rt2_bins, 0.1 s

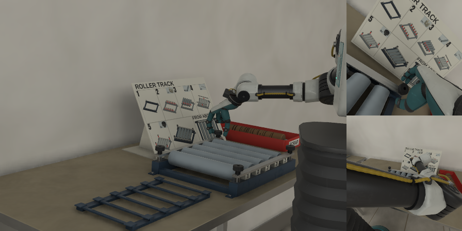R 425 -615 88, -1 0 -100, 88 -48 -1, 47, tips 15 16 125, 24 78 125, 7 78 125, -10 40 66, -21 39 60. Base. Camera 219 1360 532, 19 -96 -19, -98 -20 5

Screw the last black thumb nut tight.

0 127 128 128 128 128 152 129 128 128 128 128 128 128 128 128 128 128 128 128 128 128 128 128 128 128
